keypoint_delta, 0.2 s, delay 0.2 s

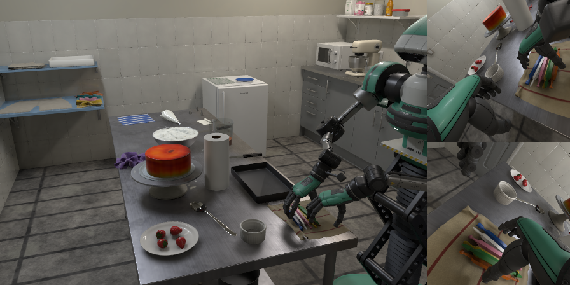R 322 720 1216, 1 100 0, -95 1 -30, 94, tips 15 -8 124, 21 102 126, 4 101 125, -13 102 122, -28 101 104. L 349 649 1051, -13 99 6, 91 14 -39, 60, tips 15 -10 124, 21 -84 125, 4 -85 125, -13 -85 121, -28 -87 109. Base. Camera 1594, 0 34 94, 100 1 0

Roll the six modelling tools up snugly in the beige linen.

R501511500t500500500i500499500m500500500r500500500l500500500 L500500500496500502504501498t500500500i500500500m500500500r500500500l500501500 B500500500
